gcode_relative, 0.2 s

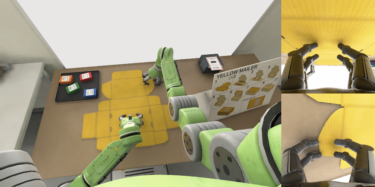R 599 -142 745, 1 25 -97, 2 97 25, 35, tips 18 -29 130, 18 22 128, -18 22 128, -18 -25 128. L 360 7 768, 57 -2 -82, 3 100 -1, 51, tips 19 33 146, 18 -35 147, -18 -35 147, -18 35 147. Base. Camera 97 -9 1501, 49 -7 -87, -13 -99 0

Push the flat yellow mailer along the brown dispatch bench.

T1 G91 G1 X1.0 Y1.5 Z0.3 A0.0 B0.0 C0.0 S32.4
T1 M100 (thumb) 0.0 -2.1 0.8
T1 M100 (index) 0.0 6.0 2.0
T1 M100 (middle) 0.0 6.0 2.0
T1 M100 (ring) 0.0 -4.9 2.4
T2 G91 G1 X0.0 Y0.0 Z0.0 A0.0 B0.0 C0.0 S54.9
